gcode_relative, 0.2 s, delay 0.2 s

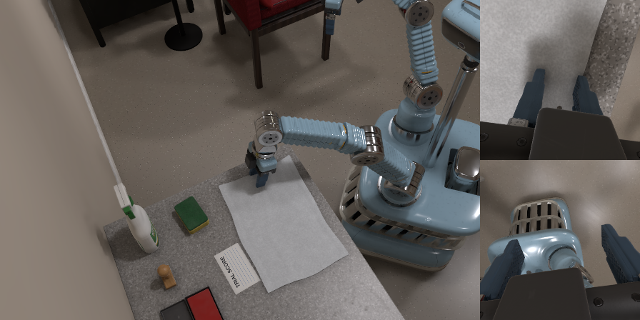R 424 -203 961, 0 0 -100, 0 -100 0, 94. L 486 469 927, 16 15 -98, 68 -73 0, 36. Camera 166 1154 2188, 26 -48 -84, -94 -34 -10

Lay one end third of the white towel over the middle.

T2 G91 G1 X-2.1 Y1.2 Z-0.9 A0.0 B0.0 C0.0 S30.0
